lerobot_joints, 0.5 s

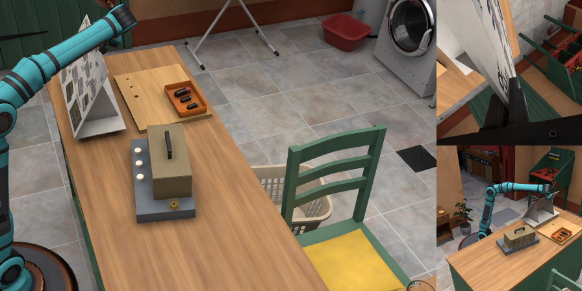R joints -17 8 79 44 94 -45, 657 348 272, -23 65 -72, -84 24 49, 3. Base. Camera -6 -1228 1312, 47 57 -67, 80 -60 5
{"j1.pos": -17.3, "j2.pos": 8.3, "j3.pos": 78.6, "j4.pos": 44.1, "j5.pos": 93.7, "j6.pos": -44.6, "grip.pos": 3, "forward.pos": 0.0, "left.pos": 0.0, "turn_left.pos": 0.0}

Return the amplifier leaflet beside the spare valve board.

{"j1.pos": -17.3, "j2.pos": 8.4, "j3.pos": 81.5, "j4.pos": 43.8, "j5.pos": 92.0, "j6.pos": -46.4, "grip.pos": 0, "forward.pos": 0.1, "left.pos": 0.1, "turn_left.pos": 0.0}
